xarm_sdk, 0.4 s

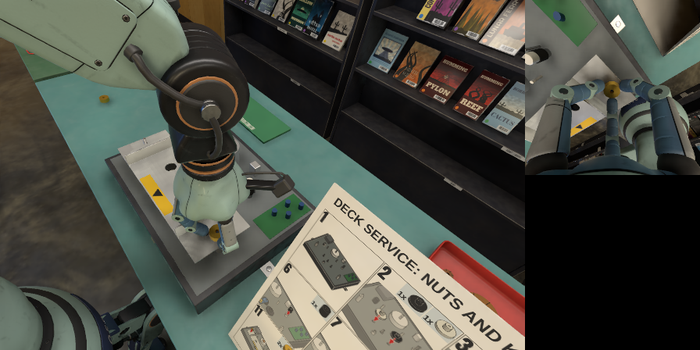R 257 -94 914, 0 0 -100, -96 -26 0, 26, tips 0 -22 146, 18 10 145, -18 10 145. Base. Camera 138 -286 1295, 49 45 -75, 72 -69 6
arm.set_servo_cartesian([257.2, -94.0, 914.2, -179.8, 0.0, -74.8])
arm.set_gripper_position(157)
arm.move_thumb(0.0, -21.8, 145.7)
arm.move_index(18.2, 9.7, 145.4)
arm.move_middle(-18.3, 9.9, 145.4)
base.move(0.0, 0.0, 0.0)

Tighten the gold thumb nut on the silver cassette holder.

arm.set_servo_cartesian([256.8, -94.0, 917.6, -179.8, -0.1, -47.4])
arm.set_gripper_position(184)
arm.move_thumb(0.0, -23.6, 146.7)
arm.move_index(19.9, 11.6, 146.4)
arm.move_middle(-20.2, 11.8, 146.4)
base.move(-0.1, -0.1, 0.0)
